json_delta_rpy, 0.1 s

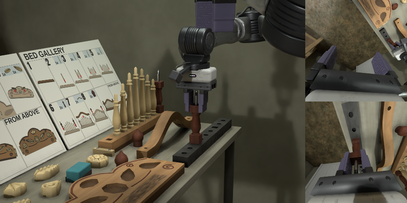R 386 -379 129, 0 0 -100, 81 -58 0, 26. L 442 -77 364, 0 0 -100, 0 -100 0, 94. Base. Camera 729 793 419, -18 -96 -22, -98 19 -1

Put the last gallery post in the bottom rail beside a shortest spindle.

{"right": {"position": {"x": 0.7, "y": -0.6, "z": 15.9}, "grip": 0.00}}
